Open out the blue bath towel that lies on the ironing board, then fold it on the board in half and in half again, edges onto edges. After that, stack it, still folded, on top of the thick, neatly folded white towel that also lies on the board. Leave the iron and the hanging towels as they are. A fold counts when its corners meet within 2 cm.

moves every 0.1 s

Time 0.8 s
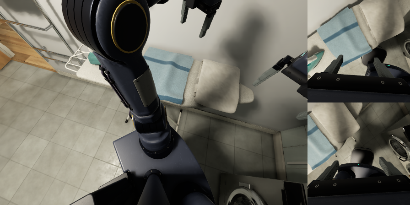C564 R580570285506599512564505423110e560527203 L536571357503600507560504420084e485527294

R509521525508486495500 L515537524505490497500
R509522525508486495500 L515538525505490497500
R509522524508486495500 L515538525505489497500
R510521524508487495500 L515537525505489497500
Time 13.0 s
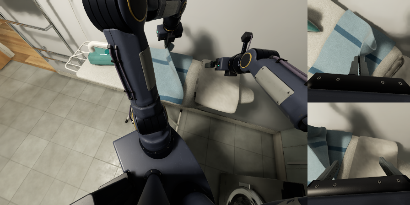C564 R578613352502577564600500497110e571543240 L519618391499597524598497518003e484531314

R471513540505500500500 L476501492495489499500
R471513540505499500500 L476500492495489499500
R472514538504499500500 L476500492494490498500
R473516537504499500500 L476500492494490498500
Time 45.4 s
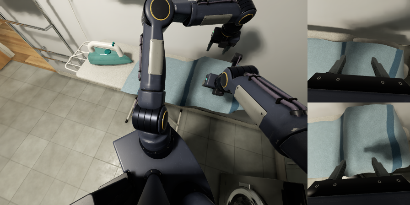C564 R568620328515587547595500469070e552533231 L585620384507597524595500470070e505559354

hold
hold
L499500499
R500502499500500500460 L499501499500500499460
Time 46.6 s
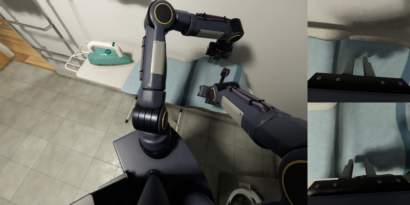C564 R568637327515587547595500469030e551537239 L586638383508597524595500470023e506565358

R499508498 L500507498
L500503498
R500500499
hold
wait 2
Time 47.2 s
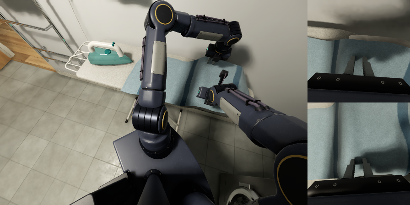C564 R568640327515587547595500469020e550538241 L586641383508597525595500470020e506565358

L499501499
R500502498 L499502499
R500503498 L500503499
R500504499 L500503499
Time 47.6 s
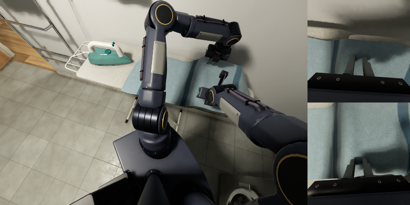C564 R568640327515587547595500469020e551538241 L586641384508597524595500470020e506566358

R503504498 L503502498
R509503497 L509502496
R518503495 L518503495
R526503493 L526503494
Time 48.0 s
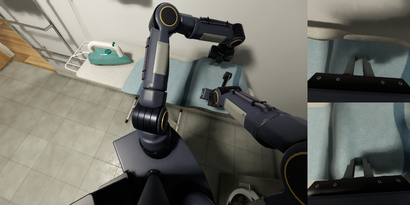C564 R574642326515587547595500469020e554539241 L592643382508597524595500470020e510567359

R530503492 L530502492
R531503492 L532501491
R532504492 L532502492
R533504492 L532503492
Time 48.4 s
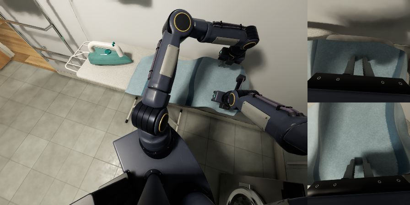C564 R585642324515587548595501470020e564539239 L604643380507597524595500470020e523572358

R534504491 L532502492
R533503491 L532502492
R533503491 L531503492
R530503492 L528502492
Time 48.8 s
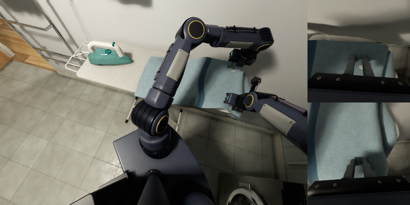C564 R598642321514587548595501470020e574541235 L617643377507597525595501470020e535576355

R525503493 L524502493
R518503494 L518503495
R513503495 L512503497
hold
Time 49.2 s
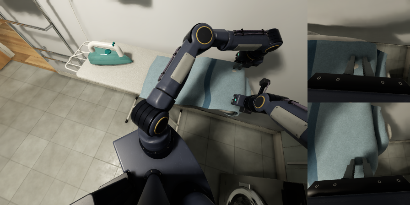C564 R606642319515587548595501470020e580542233 L625643375507597525595501470020e543579352

L502503498
hold
hold
hold
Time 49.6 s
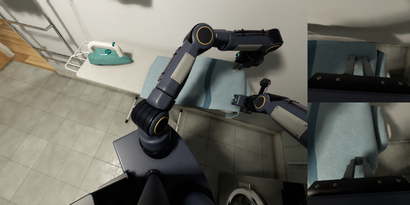C564 R606642319515587548595501470020e580543233 L625643375507597525595501470020e543579351

hold
hold
hold
hold
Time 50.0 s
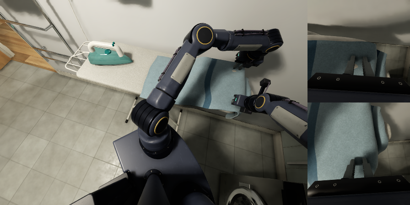C564 R606642319515587548595501470020e580543233 L625643375507597525595501470020e543579351

hold
hold
R500495499500500499540 L500494499500501499540
R500485499500500499540 L500485499500501499540
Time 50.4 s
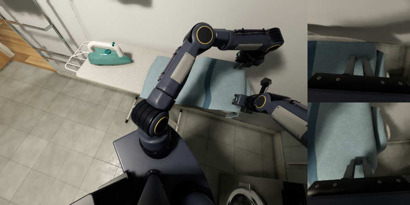C564 R607641319515587548595500470020e579542232 L625641375508597525595500469020e543579351

R495474500500500500540 L495474500500500499540
R487468502500500500540 L488467502500500500540
R477474506500501499540 L477473506500500500540e480486505
R469485509500501499540 L469484509500500500540
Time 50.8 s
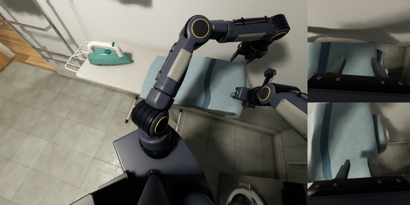C564 R600629321516587547595500469055e574538229 L618630377508597525595500469074e537573352

R466491511500500500540 L466490511500500499540
R469494509500500500540 L469493508500500499528
R476496506500500500534 L476495506
R483498504 L483497504
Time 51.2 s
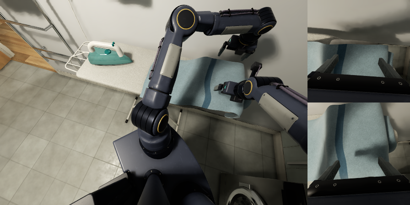C564 R589627324516587547595499469105e566536231 L607627381509596525595499469110e525567354

R492499502 L492499501
hold
hold
hold
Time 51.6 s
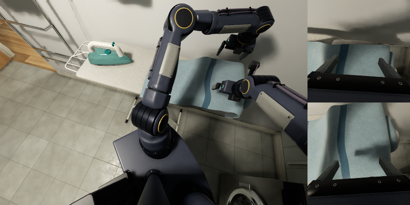C564 R587626325516587547595499469110e564536231 L605627382509597525595499469110e523566354

hold
L499500499
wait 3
R495504497 L495504498
R490508496500499500500 L490508497500499500500
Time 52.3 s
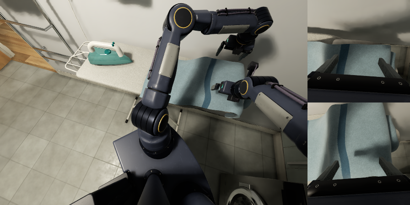C564 R586627325516587547595499469110e564536231 L604628381509597525595499469110e522566355

R483513496500497500500 L484513497500498500500
R480516496500497500500 L481517496500497500500
R482518496500497500500 L482519497500497500500
R487520496 L487520497500498500500e492504505
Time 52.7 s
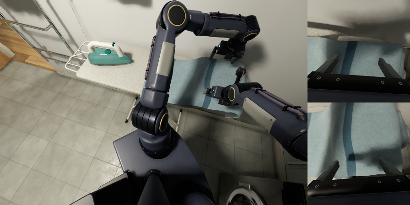C564 R579634324514587548596499473110e562536234 L597635381508597525596499473110e517564356

R493519497 L494519497
R498517498 L498517498
R500513498 L499513499
R500509499 L499509499
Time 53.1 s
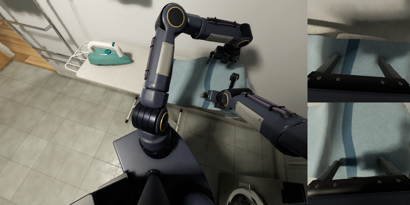C564 R578641324514587548596499473110e560538237 L596641381508597525596499473110e516567357

R499504499 L499504498
hold
R499501498
L500500499
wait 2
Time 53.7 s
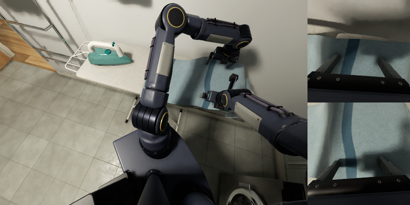C564 R577641324514587548596499473110e560538238 L596642380508597525596499473110e516567357

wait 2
R500501499
R500503499 L500502498
R500504499 L500504498
R500505498 L499506499
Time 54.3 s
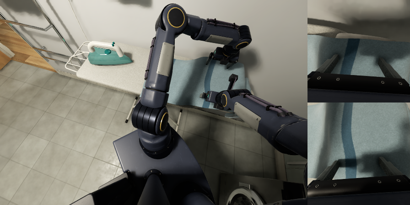C564 R578642324514587548596499473110e560538239 L596643380508597525596499473110e516567358

R499505498 L499505499
R499505498 L499505499
hold
hold
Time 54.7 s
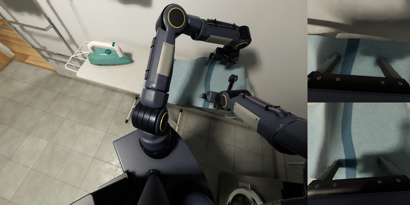C564 R578642324514586548596499473110e560539239 L596643381507596525596500473110e517567358

hold
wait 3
R500505498500499500490 L499505499500500500490
R500505498500499500490 L499504499500500500490
R499505498499500500490 L499505499499500499490
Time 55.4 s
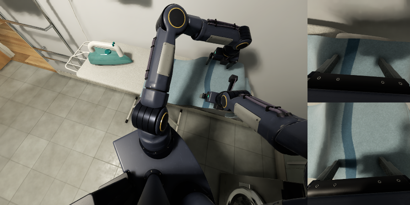C564 R578642324514586549597500474110e561539239 L596643381507596526596500473110e517568358

hold
R500505499499500500490
R500505499499500500490 L501504498500500500490
R500505499500500500490 L501504498500500500490
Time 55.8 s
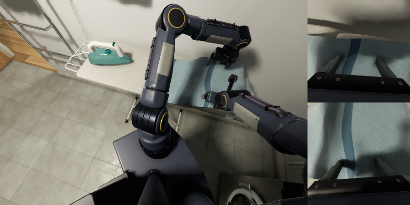C564 R578642324514586548596499474092e561539239 L596643381507597525596500473091e517568358

R500505498500500500490 L500505498500500499490
R500505498499500501490 L500505498500500499490
R500505498499500501490 L500504499499500500490
R500505498500500500490 L500505499499500500490
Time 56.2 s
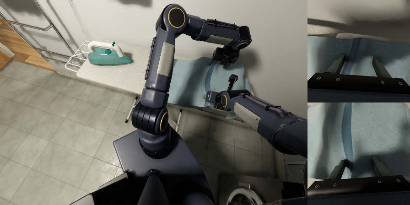C564 R578642324514586548596499474074e561539239 L596643381507596526596500473075e517568358

R499505498500500500490 L499505499500500499490
R498505499499500501490 L499504499500500499490
R499505499499500501490 L500505499500500500490
R499505499499500501490 L500505499500499500490
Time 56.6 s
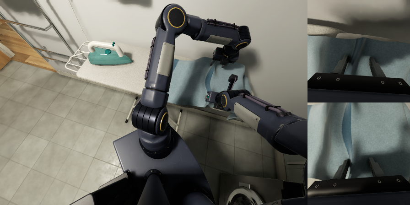C564 R578642324514586548597499474055e561539239 L596643381508596525596499473056e517567358

R499505498500500500490 L500505499500500500490
R499505498500500500490 L500505499499500500490
R499506498499500501490 L499505499499500500490
R499505499499500501490 L499505499500500500490
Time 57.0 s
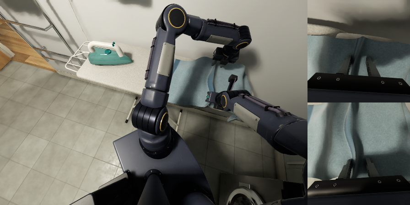C564 R578642324514586548597499474037e561539239 L596643381507597525596499474038e517568358

R499505499500500501490 L500504498500500500490
R499506499500500501490 L500505498500500500490
R499505499500500501490 L501505498500500499490
R499505499499500500490 L501505498500500499490
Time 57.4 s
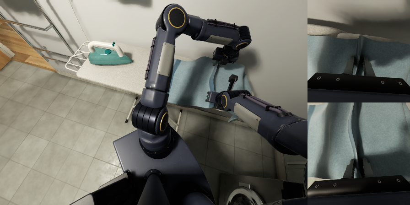C564 R578642324514586549597499474021e561539239 L596643381507596526596500474023e517567358

R500505499499500500490 L501504498499500500490
R500505498500500501491 L501504498499500500490
R501505498500501501493 L503505497500500499493
R502506498499501500494 L503505497500500499493
